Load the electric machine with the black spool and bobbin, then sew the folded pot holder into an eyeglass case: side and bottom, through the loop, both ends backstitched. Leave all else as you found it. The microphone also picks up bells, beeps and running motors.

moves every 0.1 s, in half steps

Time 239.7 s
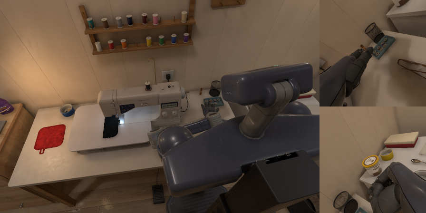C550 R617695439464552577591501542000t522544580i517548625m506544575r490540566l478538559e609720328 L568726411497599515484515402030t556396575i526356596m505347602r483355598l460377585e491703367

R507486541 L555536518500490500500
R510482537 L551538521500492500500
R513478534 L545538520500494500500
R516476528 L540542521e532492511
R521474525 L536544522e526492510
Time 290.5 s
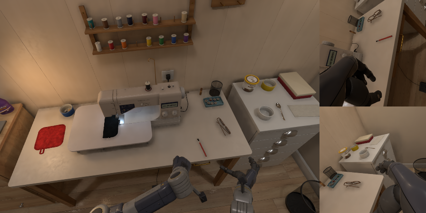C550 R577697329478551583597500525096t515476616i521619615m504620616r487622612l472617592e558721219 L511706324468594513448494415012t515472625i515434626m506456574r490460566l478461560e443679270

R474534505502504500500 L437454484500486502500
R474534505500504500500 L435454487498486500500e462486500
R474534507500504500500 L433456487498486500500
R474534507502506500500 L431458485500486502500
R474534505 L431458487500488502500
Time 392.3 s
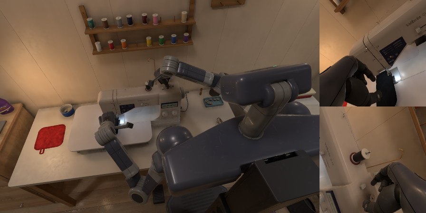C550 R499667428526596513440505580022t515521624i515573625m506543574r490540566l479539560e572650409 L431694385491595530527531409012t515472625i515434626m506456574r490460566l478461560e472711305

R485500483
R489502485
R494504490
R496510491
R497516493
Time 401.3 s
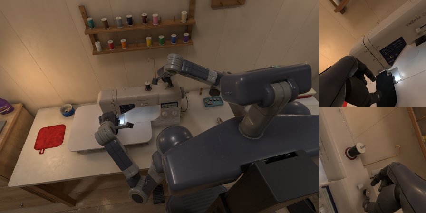C550 R504666431526596513440505580022t515521624i515572625m506544574r490540566l479539560e576650411 L431694385491595530527531409012t515472625i515434626m506456574r490460566l478461560e472711305

R518494522
R518498520
R514498513
hold
hold
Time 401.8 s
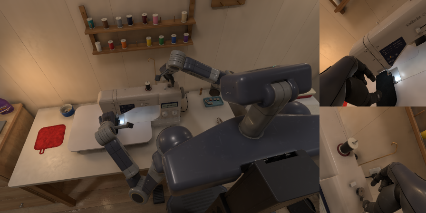C550 R506665435526596513440505580022t515521624i515572625m506544574r490540566l479539560e579650412 L431694385491595530527531409012t515472625i515434626m506456574r490460566l478461560e472711305

hold
hold
hold
hold
hold
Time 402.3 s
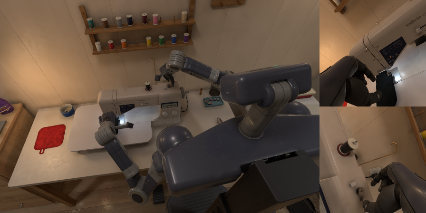C550 R506665435526596513440505580022t515521624i515572625m506544574r490540566l479539560e579650412 L431694385491595530527531409012t515472625i515434626m506456574r490460566l478461560e472711305

hold
hold
hold
hold
hold
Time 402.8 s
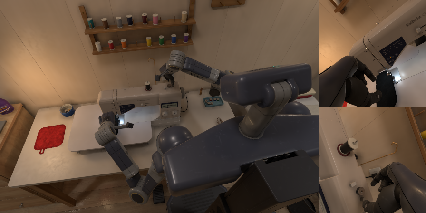C550 R506665435526596513440505580022t515521624i515572625m506544574r490540566l479539560e579650412 L431694385491595530527531409012t515472625i515434626m506456574r490460566l478461560e472711305

hold
hold
hold
hold
hold
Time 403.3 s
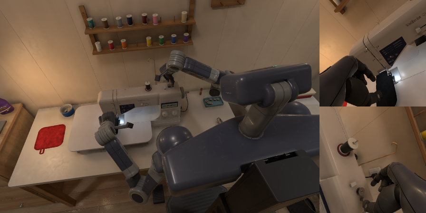C550 R506665435526596513440505580022t515521624i515572625m506544574r490540566l479539560e579650412 L431694385491595530527531409012t515472625i515434626m506456574r490460566l478461560e472711305

hold
hold
hold
hold
hold
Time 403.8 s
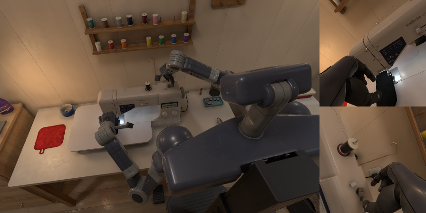C550 R506665435526596513440505580022t515521624i515572625m506544574r490540566l479539560e579650412 L431694385491595530527531409012t515472625i515434626m506456574r490460566l478461560e472711305

hold
hold
hold
hold
hold
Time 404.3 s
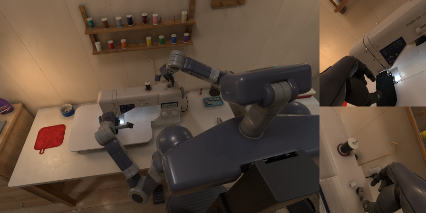C550 R506665435526596513440505580022t515521624i515572625m506544574r490540566l479539560e579650412 L431694385491595530527531409012t515472625i515434626m506456574r490460566l478461560e472711305

hold
hold
hold
hold
hold
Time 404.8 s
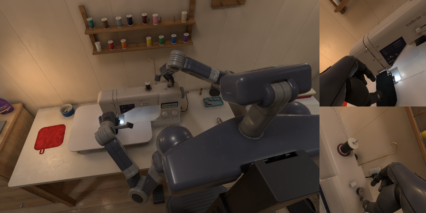C550 R506665435526596513440505580022t515521624i515572625m506544574r490540566l479539560e579650412 L431694385491595530527531409012t515472625i515434626m506456574r490460566l478461560e472711305

hold
hold
hold
hold
hold
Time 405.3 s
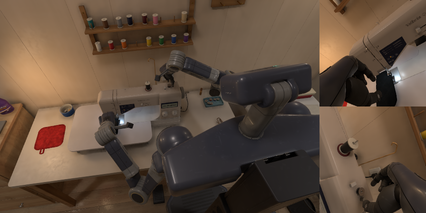C550 R506665435526596513440505580022t515521624i515572625m506544574r490540566l479539560e579650412 L431694385491595530527531409012t515472625i515434626m506456574r490460566l478461560e472711305

hold
hold
hold
hold
hold
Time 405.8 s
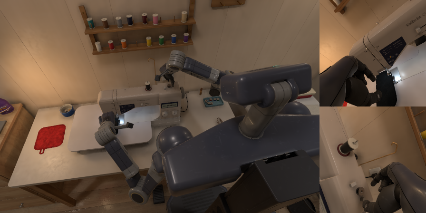C550 R506665435526596513440505580022t515521624i515572625m506544574r490540566l479539560e579650412 L431694385491595530527531409012t515472625i515434626m506456574r490460566l478461560e472711305

hold
hold
hold
hold
hold
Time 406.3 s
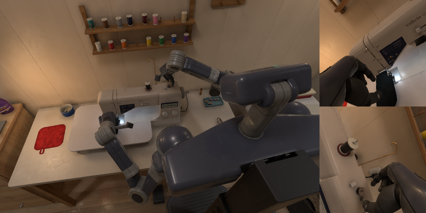C550 R506665435526596513440505580022t515521624i515572625m506544574r490540566l479539560e579650412 L431694385491595530527531409012t515472625i515434626m506456574r490460566l478461560e472711305

hold
hold
hold
hold
hold
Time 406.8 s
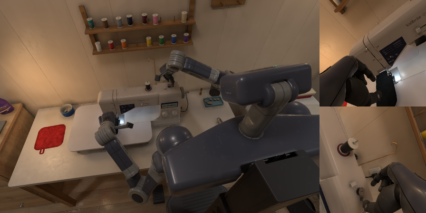C550 R506665435526596513440505580022t515521624i515572625m506544574r490540566l479539560e579650412 L431694385491595530527531409012t515472625i515434626m506456574r490460566l478461560e472711305

hold
hold
hold
hold
hold
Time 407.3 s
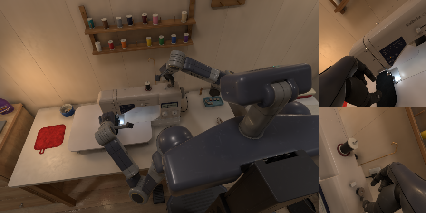C550 R506665435526596513440505580022t515521624i515572625m506544574r490540566l479539560e579650412 L431694385491595530527531409012t515472625i515434626m506456574r490460566l478461560e472711305

hold
hold
hold
hold
hold
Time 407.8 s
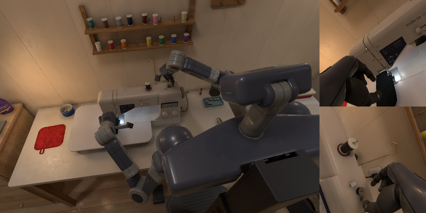C550 R506665435526596513440505580022t515521624i515572625m506544574r490540566l479539560e579650412 L431694385491595530527531409012t515472625i515434626m506456574r490460566l478461560e472711305

hold
hold
hold
hold
hold
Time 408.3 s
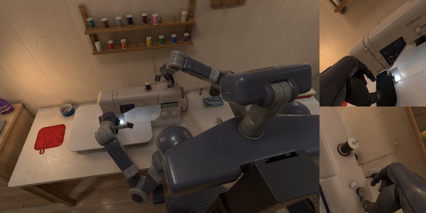C550 R506665435526596513440505580022t515521624i515572625m506544574r490540566l479539560e579650412 L431694385491595530527531409012t515472625i515434626m506456574r490460566l478461560e472711305

hold
hold
hold
hold
hold
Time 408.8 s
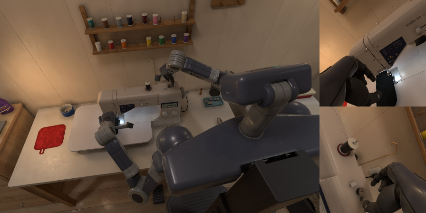C550 R506665435526596513440505580022t515521624i515572625m506544574r490540566l479539560e579650412 L431694385491595530527531409012t515472625i515434626m506456574r490460566l478461560e472711305

hold
hold
hold
hold
hold
